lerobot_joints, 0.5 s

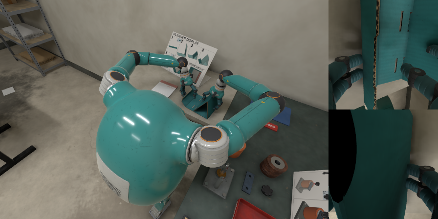R joints 96 43 -88 84 -80 69 -32, 507 -64 909, 0 14 -99, 1 -99 -14, 70, tips 0 -49 144, 12 39 146, -12 38 146. L joints 76 52 -67 94 -83 67 -37, 485 78 909, -1 -42 -91, 0 -91 42, 53, tips 0 34 146, 12 -36 147, -12 -36 147. Torso joints 480. Base. Camera -276 -271 1633, 55 41 -73, 63 -78 4
{"right_j1.pos": 96.2, "right_j2.pos": 42.5, "right_j3.pos": -88.3, "right_j4.pos": 84.2, "right_j5.pos": -79.8, "right_j6.pos": 68.8, "right_j7.pos": -31.6, "right_grip.pos": 56, "right_thumb_x.pos": 0.0, "right_thumb_y.pos": -48.7, "right_thumb_z.pos": 144.3, "right_index_x.pos": 11.5, "right_index_y.pos": 38.6, "right_index_z.pos": 146.3, "right_middle_x.pos": -11.5, "right_middle_y.pos": 38.3, "right_middle_z.pos": 146.3, "left_j1.pos": 76.4, "left_j2.pos": 52.2, "left_j3.pos": -66.5, "left_j4.pos": 93.8, "left_j5.pos": -82.9, "left_j6.pos": 66.6, "left_j7.pos": -37.0, "left_grip.pos": 42, "left_thumb_x.pos": 0.0, "left_thumb_y.pos": 34.0, "left_thumb_z.pos": 145.7, "left_index_x.pos": 11.5, "left_index_y.pos": -35.7, "left_index_z.pos": 146.8, "left_middle_x.pos": -11.5, "left_middle_y.pos": -35.7, "left_middle_z.pos": 146.7, "t1.pos": 479.8, "forward.pos": 0.0, "left.pos": 0.0, "turn_left.pos": 0.0}

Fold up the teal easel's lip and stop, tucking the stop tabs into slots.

{"right_j1.pos": 95.1, "right_j2.pos": 41.3, "right_j3.pos": -89.0, "right_j4.pos": 83.2, "right_j5.pos": -80.3, "right_j6.pos": 67.9, "right_j7.pos": -31.8, "right_grip.pos": 44, "right_thumb_x.pos": 0.0, "right_thumb_y.pos": -5.5, "right_thumb_z.pos": 134.4, "right_index_x.pos": 11.5, "right_index_y.pos": 0.8, "right_index_z.pos": 136.4, "right_middle_x.pos": -11.5, "right_middle_y.pos": 1.5, "right_middle_z.pos": 136.5, "left_j1.pos": 72.9, "left_j2.pos": 49.1, "left_j3.pos": -62.3, "left_j4.pos": 92.4, "left_j5.pos": -79.1, "left_j6.pos": 59.9, "left_j7.pos": -40.0, "left_grip.pos": 30, "left_thumb_x.pos": 0.0, "left_thumb_y.pos": 34.1, "left_thumb_z.pos": 144.9, "left_index_x.pos": 11.5, "left_index_y.pos": -29.8, "left_index_z.pos": 146.9, "left_middle_x.pos": -11.5, "left_middle_y.pos": -29.8, "left_middle_z.pos": 146.9, "t1.pos": 478.3, "forward.pos": 0.0, "left.pos": 0.0, "turn_left.pos": 0.0}
